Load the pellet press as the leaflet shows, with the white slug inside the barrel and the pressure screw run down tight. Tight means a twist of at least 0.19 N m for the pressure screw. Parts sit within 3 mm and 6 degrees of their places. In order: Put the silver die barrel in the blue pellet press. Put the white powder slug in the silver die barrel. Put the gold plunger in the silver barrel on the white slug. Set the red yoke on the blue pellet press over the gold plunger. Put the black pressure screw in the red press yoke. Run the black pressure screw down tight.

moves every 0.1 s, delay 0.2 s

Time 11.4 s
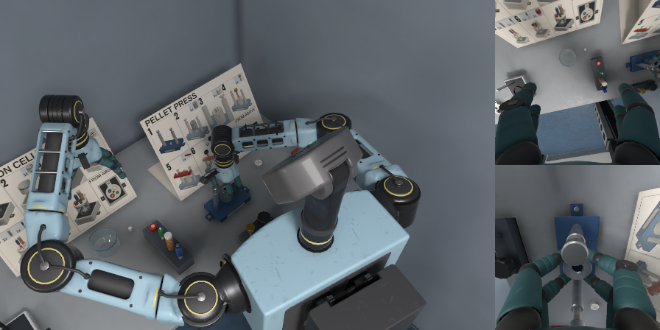C550 R482773452502600500430501571014t520486629i519516630m481514629r481485629e558707448 L406703408500600500587500549112t519566631i519434631m481434631r481566631e412681338

R501506500i502462474m502465476r502537473
R501507499i502462474m502465476r502537474
R501498499i502462473m502465475r502537473
Ri502462473m502464475r502537473
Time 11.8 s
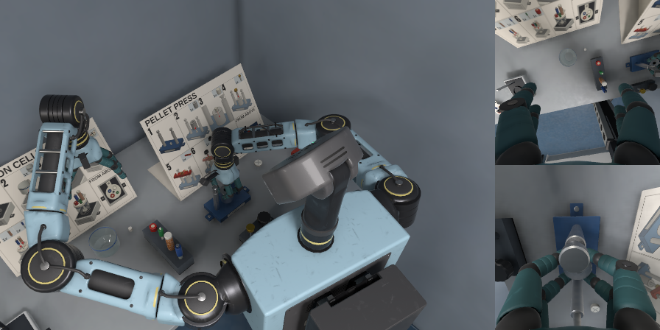C550 R482774452502600500430501571014t520486629i519516630m481514629r481485629e557708448 L406703408500600500587500549112t519566631i519434631m481434631r481566631e412681339

Ri502462473m502464475r502537473
Ri502462473m502464475r502537473
Ri502462473m502464475r502537473
Ri502462473m502464475r502537473
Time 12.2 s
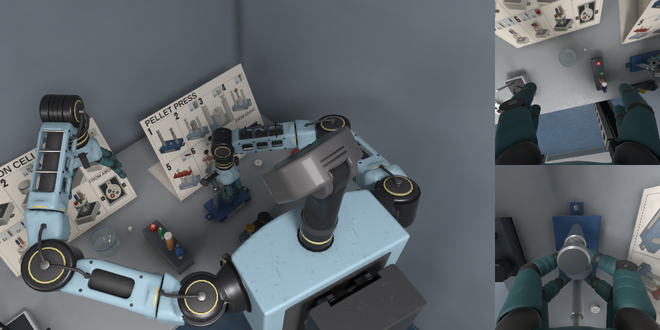C550 R483775452502600500430501571014t520486629i519516630m481514629r481485629e557708448 L406703408500600500587500549112t519566631i519434631m481434631r481566631e412681339

Ri502462473m502464475r502537473
R500498499500500501500i502462473m502464475r502537473
R501499500i502462473m502464475r502537473
R501500500i502462473m502464475r502537473
R501503500i502462473m503464475r502537473
R501505500i502462473m503464475r502537473
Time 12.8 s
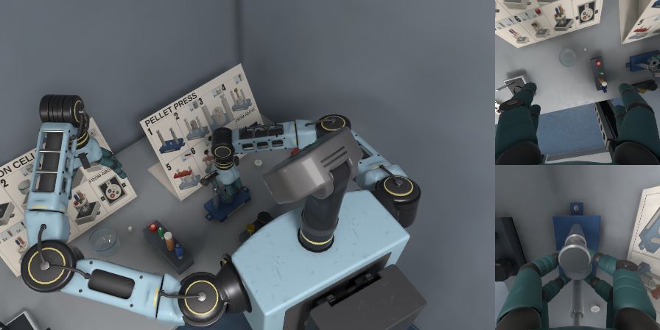C550 R483775452502600501430501571014t520486629i519516630m481514629r481485629e557708448 L406703408500600500587500549112t519566631i519434631m481434631r481566631e412681338

R501505499i503461473m503464476r502537473
R501504499i503461473m503464476r503537473
Ri503461473m503464476r503537473
Rt497521490i503462473m503464476r503537473
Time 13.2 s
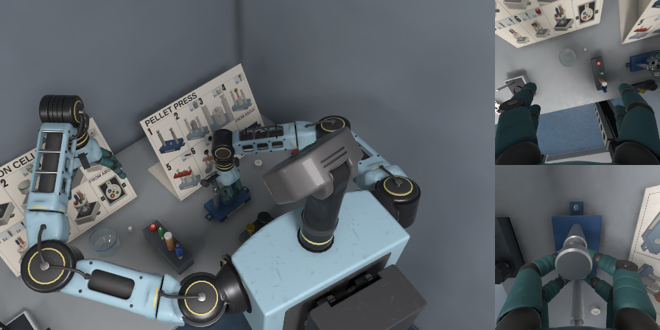C550 R483777452502600500430501571014t520486629i519516630m481514629r481485629e557709448 L406703408500600500587500549112t519566631i519434631m481434631r481566631e412681338

Ri503462473m503465476r503537473
Ri503462473m503465476r503537473
R500499500i503462473m503465475r503537473
Ri503462473m503465475r503537473
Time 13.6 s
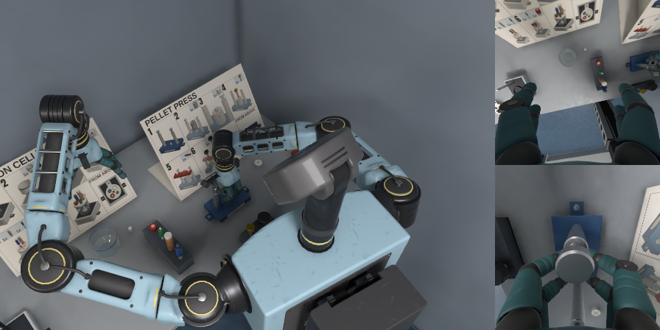C550 R483777452502600500430501571014t519485629i519516629m481514629r481485629e558709447 L406703408500600500587500549112t519566631i519434631m481434631r481566631e412681339

Ri503462473m503465476r503537473
R501498499i503462473m503465476r503537473
Ri503462473m503465476r503537473
Ri503462473m503465476r503537473
Ri503462473m503465476r503537473
Ri503462473m503465476r503537473
Ri503462473m503465476r503537473
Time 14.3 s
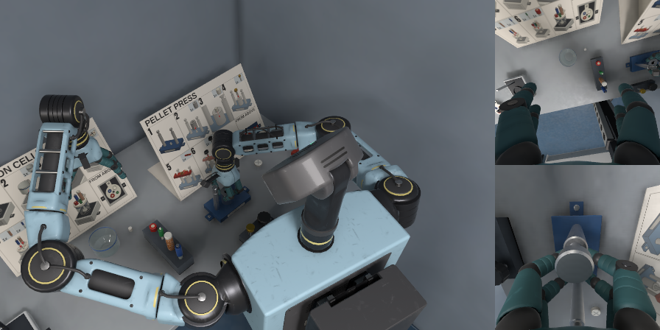C550 R483777452502600500430501571014t519485629i519516629m481514629r481485629e558709448 L406703408500600500587500549112t519566631i519434631m481434631r481566631e412681339

Ri503462473m503465476r503537473
Ri503462473m503465476r503537473
Ri503462473m503465476r503537473
R501499500500499500500t499511495i502478489m502480490r502521489 L502504502500493500500t500488500i500512500m500512500r500488500e501497501
R501500500500498500500t500499500i500499500m500499500r500499500 L502514506500480501500e501495501
R501500501500497500500t500498500i500502500m500502500r500498500 L502524513500464501500t500489500i500511500m500511500r500489500e502494503
R501500501500497500500t500497500i500504500m500504500r500497500 L502534519500448501500t500489499i500510499m500510499r500490499e502498508
R502493500500497500500t499494500i500507500m500508500r500495500 L502539523501437500500t500489500i500511500m500511500r500489500
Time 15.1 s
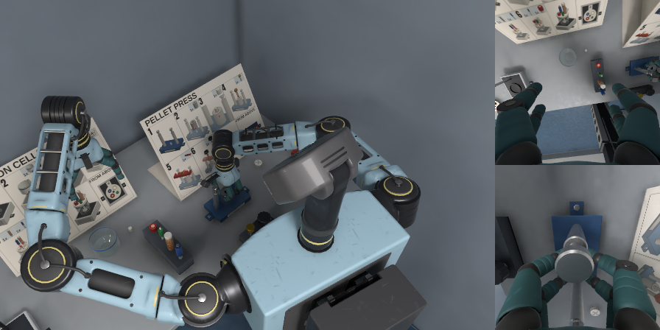C550 R483777453502600500429501570017t520483629i519516630m481515629r481483630e558709447 L406706409500600500581500558096t519555631i519444632m481444632r481556632e412681338

R502479500t499492501i500509501m500510501r500493501 L503543525501431500500t500489500i500511500m500511500r500489500
R502461499t499492501i500506501r500492501 L504546525501428500500t500488500i500512500m500512500r500488500
R501445498t499495501m500505501r500496501 L505548526501428501500t500488500i500511500m500511500r500489500
R504434498t500499501 L505550526501427501500t500488500i500511500m500511500r500488500
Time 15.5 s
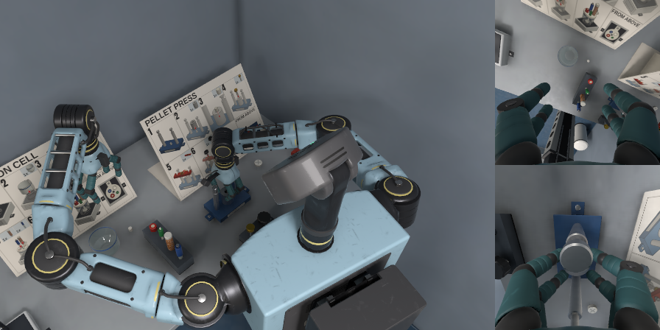C550 R483774453502600500427501568031t519476630i519524630m481523630r481477630e558708448 L406718416500600499529500596072t519543631i519455631m481455631r481545631e412681341

R509429499500501500500e508468505 L503552526501427501500t500488500i500512500m500512500r500488500e505512523
R523433502 L502556524501428500500t500488500i500512500m500512500r500488500e505517523
R541445503 L502561523501431500500t500493500i500512500m500512500r500488500e505523523
R558462504 L503566520501439501500t500495500i500507500m500507500r500494500e506526523
